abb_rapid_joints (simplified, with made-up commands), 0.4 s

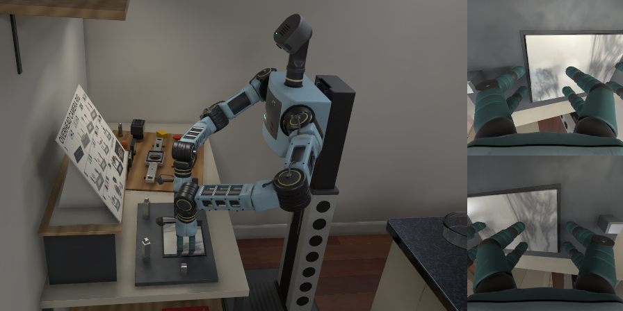R joints 58 -10 -73 62 -124 83 -19, 442 153 66, 0 19 -98, -9 -98 -19, 59, tips 19 -38 131, 19 38 131, -19 38 131, -19 -38 131. L joints 57 70 -77 97 -90 68 -67, 444 316 54, -1 -25 -97, -2 -97 25, 60, tips 19 38 131, 19 -38 131, -19 -37 131, -19 38 131. Torso joints 732. Base. Camera 561 1454 978, -19 -87 -46, -98 17 9
T_ROB_R: MoveAbsJ [57.6,-10.2,-73.2,62.4,-124.4,82.7,-18.5], v10, fine, tool0;
T_ROB_R: g_MoveTo 59.0;
T_ROB_R: Set_thumb [18.6,-37.6,130.9];
T_ROB_R: Set_index [18.6,37.7,131.2];
T_ROB_R: Set_middle [-18.6,37.8,131.0];
T_ROB_R: Set_ring [-18.6,-37.9,130.9];
T_ROB_L: MoveAbsJ [57.0,69.6,-76.8,97.3,-89.7,67.9,-67.3], v10, fine, tool0;
T_ROB_L: g_MoveTo 60.1;
T_ROB_L: Set_thumb [18.6,38.4,130.8];
T_ROB_L: Set_index [18.6,-38.0,131.0];
T_ROB_L: Set_middle [-18.6,-37.4,131.2];
T_ROB_L: Set_ring [-18.6,37.6,131.0];
Set_torso [732.3];
Set_base [0.0,0.0,0.0];

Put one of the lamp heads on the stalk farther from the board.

T_ROB_R: MoveAbsJ [64.7,-14.8,-70.9,61.0,-123.7,96.7,-1.3], v150, fine, tool0;
T_ROB_R: g_MoveTo 59.5;
T_ROB_R: Set_thumb [18.5,-37.7,130.9];
T_ROB_R: Set_index [18.6,38.0,131.2];
T_ROB_R: Set_middle [-18.6,38.2,131.0];
T_ROB_R: Set_ring [-18.6,-38.5,131.0];
T_ROB_L: MoveAbsJ [58.8,70.9,-75.5,99.3,-88.7,70.8,-66.3], v50, fine, tool0;
T_ROB_L: g_MoveTo 60.3;
T_ROB_L: Set_thumb [18.6,38.7,130.8];
T_ROB_L: Set_index [18.6,-37.3,130.5];
T_ROB_L: Set_middle [-18.6,-37.7,131.2];
T_ROB_L: Set_ring [-18.6,38.0,131.0];
